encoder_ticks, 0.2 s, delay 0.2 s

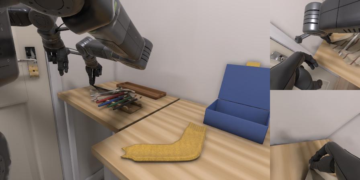R joints 62 36 -64 81 35 -71 57, 613 -237 55, 0 0 -100, 97 -24 0, 0, tips 16 40 126, 25 48 125, 9 52 127, -10 43 56, -22 42 51. L joints 87 -4 -90 94 49 -97 98, 427 -132 152, 1 0 -100, -100 -5 -1, 38, tips 15 -20 125, 24 -73 126, 7 -73 125, -10 -40 66, -22 -39 60. Torso joints 328. Base. Camera -242 -285 273, 93 -22 -30, -22 -97 3
2752,2459,1316,2974,2449,1235,2698,0,16,40,126,25,48,125,9,52,127,-10,43,56,-22,42,51,3043,2004,1022,3117,2610,948,3164,38,15,-20,125,24,-73,126,7,-73,125,-10,-40,66,-22,-39,60,328,0,0,2048

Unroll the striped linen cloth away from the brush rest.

2774,2422,1294,2933,2470,1269,2650,0,16,63,119,21,40,122,6,41,121,-11,43,56,-21,41,51,3043,2004,1022,3117,2610,947,3164,38,15,-20,124,24,-74,125,6,-73,125,-10,-40,65,-21,-39,59,327,0,0,2048
